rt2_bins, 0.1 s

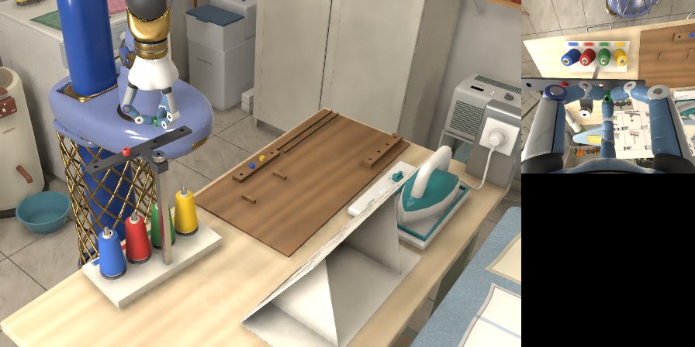R 418 -282 330, -1 0 -100, 61 79 0, 10, tips 0 -14 132, 11 6 132, -11 6 132. Base. Camera 1142 -930 916, -47 65 -59, 79 61 4

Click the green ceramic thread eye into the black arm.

0 129 127 125 128 128 128 255 128 128 128 128 128 128 128 128 128 128 128 128
